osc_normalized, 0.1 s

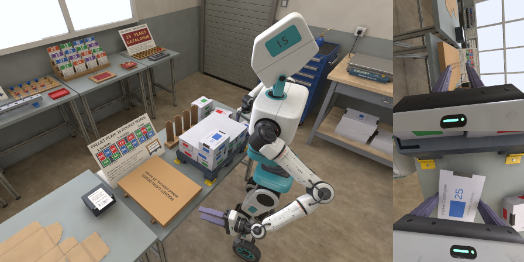R 280 -320 49, 0 0 -100, 91 -40 0, 111. L 200 490 155, 98 6 -18, 18 1 98, 46. Base. Camera -49 999 1122, 37 -67 -64, -88 -48 0

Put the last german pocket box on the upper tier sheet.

[0.003, -0.001, 0.138, 0.000, 0.000, 0.000, -0.57, 0.000, 0.000, 0.000, 0.000, 0.000, 0.000, 0.29, 0.000, 0.000, 0.000]
